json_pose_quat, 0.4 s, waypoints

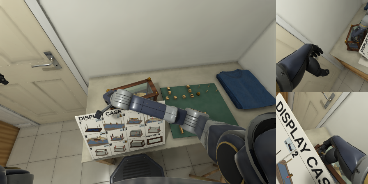R 421 87 978, 2 1 -100, 85 53 2, 0, tips 9 38 122, 21 47 120, 5 59 122, -10 43 56, -22 42 51. L 372 411 1261, 18 -11 -98, -85 49 -21, 66, tips 15 -6 125, 21 -87 125, 4 -87 125, -12 -88 122, -27 -89 109. Base. Head -9 56. Camera 95 -10 1577, 55 -8 -83, -15 -99 0
{"right": {"position": [0.421, 0.087, 0.978], "rotation": [0.004, 0.485, 0.874, 0.010], "gripper": 0.000, "thumb": [0.009, 0.038, 0.122], "index": [0.021, 0.047, 0.120], "middle": [0.005, 0.059, 0.122], "ring": [-0.010, 0.043, 0.056], "little": [-0.022, 0.042, 0.051]}, "left": {"position": [0.372, 0.411, 1.261], "rotation": [0.053, -0.497, 0.861, -0.092], "gripper": 0.066, "thumb": [0.015, -0.006, 0.125], "index": [0.021, -0.087, 0.125], "middle": [0.004, -0.087, 0.125], "ring": [-0.012, -0.088, 0.122], "little": [-0.027, -0.089, 0.109]}, "base": [0.000, 0.000, 0.000], "head": [-0.148, 0.986]}

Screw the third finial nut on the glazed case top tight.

{"right": {"position": [0.423, 0.086, 0.959], "rotation": [0.000, 0.640, 0.768, 0.000], "thumb": [0.019, 0.067, 0.109], "index": [0.021, 0.044, 0.119], "middle": [0.005, 0.045, 0.117], "little": [-0.021, 0.041, 0.051]}, "left": {"position": [0.375, 0.413, 1.260], "rotation": [0.052, -0.497, 0.861, -0.092], "middle": [0.004, -0.088, 0.125], "little": [-0.027, -0.090, 0.109]}}
